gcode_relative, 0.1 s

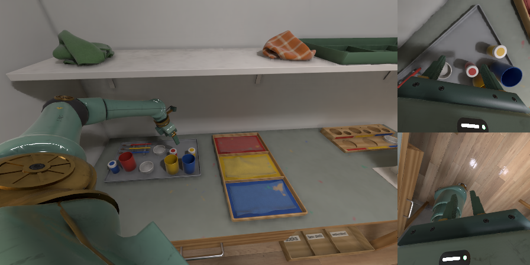R 361 -270 142, 5 0 -100, 0 -100 0, 30. L 461 549 115, 26 -2 -97, -8 -100 0, 82. Base. Head 41 39. Camera 117 57 628, 58 51 -63, 66 -75 0

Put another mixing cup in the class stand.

M100 (base) -6.3 6.9 0.0
